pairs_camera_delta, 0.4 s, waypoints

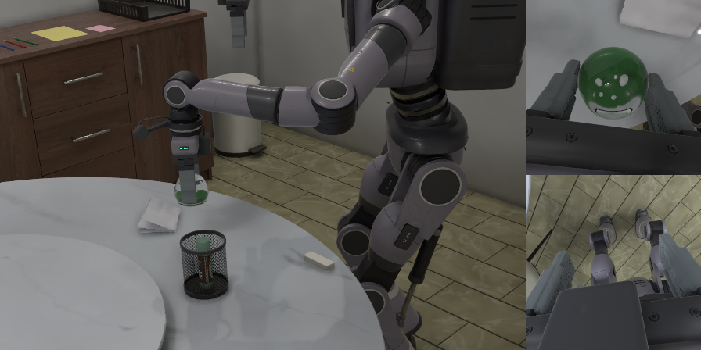R -55 -328 1852, 4 91 41, 3 -41 91, 94. L -145 27 1575, 4 91 41, 0 -41 91, 69. Camera 762, -4 -91 -41

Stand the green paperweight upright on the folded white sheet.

R: position x=+0 y=+0 z=+0 | L: position x=-65 y=-23 z=+57 rotation rx=-0.1 ry=-0.2 rz=+0.3 grip=-17
